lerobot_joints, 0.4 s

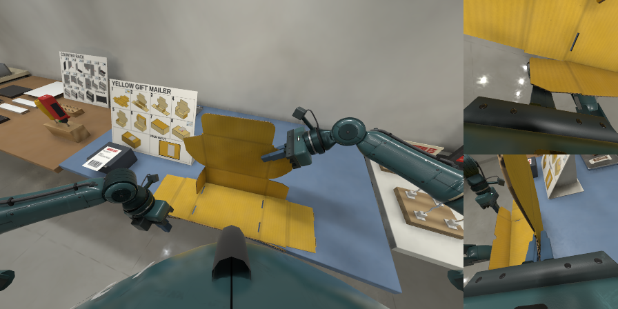R joints 50 55 -54 112 98 -53 -34, 457 -103 185, 20 77 -60, 97 -26 -2, 3. L joints 50 64 -78 125 72 -70 46, 312 198 26, -6 -24 -97, -22 -94 24, 0. Torso joints 389. Base. Head 0 45. Camera 110 0 540, 71 0 -71, 0 -100 0
{"right_j1.pos": 49.7, "right_j2.pos": 54.9, "right_j3.pos": -54.0, "right_j4.pos": 111.7, "right_j5.pos": 97.6, "right_j6.pos": -52.9, "right_j7.pos": -33.8, "right_grip.pos": 2, "left_j1.pos": 50.1, "left_j2.pos": 63.7, "left_j3.pos": -78.2, "left_j4.pos": 125.0, "left_j5.pos": 72.0, "left_j6.pos": -70.0, "left_j7.pos": 45.9, "left_grip.pos": 0, "t1.pos": 389.1, "forward.pos": 0.0, "left.pos": 0.0, "turn_left.pos": 0.0, "pan.pos": -0.1, "tilt.pos": 44.9}

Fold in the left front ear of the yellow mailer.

{"right_j1.pos": 50.0, "right_j2.pos": 54.8, "right_j3.pos": -54.1, "right_j4.pos": 111.7, "right_j5.pos": 97.4, "right_j6.pos": -53.2, "right_j7.pos": -33.7, "right_grip.pos": 0, "left_j1.pos": 56.2, "left_j2.pos": 49.9, "left_j3.pos": -78.8, "left_j4.pos": 113.1, "left_j5.pos": 67.6, "left_j6.pos": -80.8, "left_j7.pos": 48.2, "left_grip.pos": 0, "t1.pos": 389.0, "forward.pos": 0.0, "left.pos": 0.1, "turn_left.pos": 0.0, "pan.pos": -0.2, "tilt.pos": 44.9}
